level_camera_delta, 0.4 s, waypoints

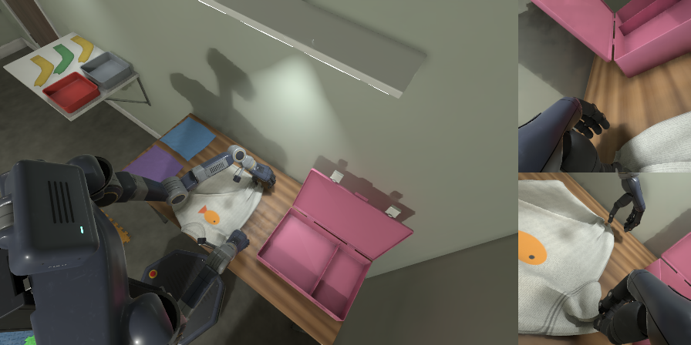R -39 1113 274, 1 100 2, 51 -3 86, 0, tips 15 37 125, 22 51 126, 4 51 125, -12 47 122, -28 49 109. L 81 1109 560, 11 99 -3, -96 11 25, 49, tips 15 -13 125, 21 -77 125, 4 -77 125, -13 -77 121, -28 -79 109. Base. Camera 1161, 5 87 49, 100 -6 0

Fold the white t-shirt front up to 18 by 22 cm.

R500500500t505537481i497480490m501490494r500500500l500500500 L507480491502493505496t500496500i500501500m500500500l500500500 B500500500
